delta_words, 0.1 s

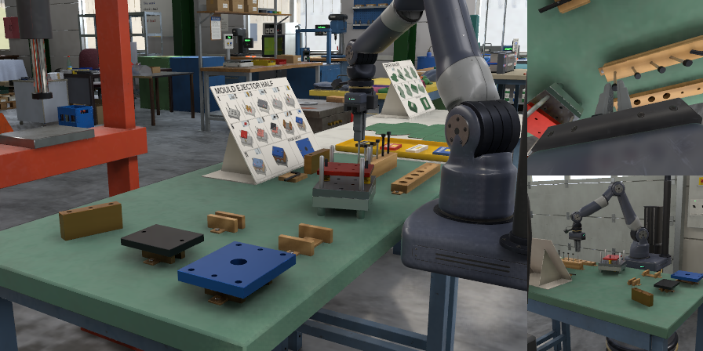R 258 269 1566, 0 100 0, 52 0 85, 10. Base. Camera 1252, 0 23 97, 100 1 0

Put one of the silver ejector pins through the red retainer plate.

R right 1 up 33 close 10
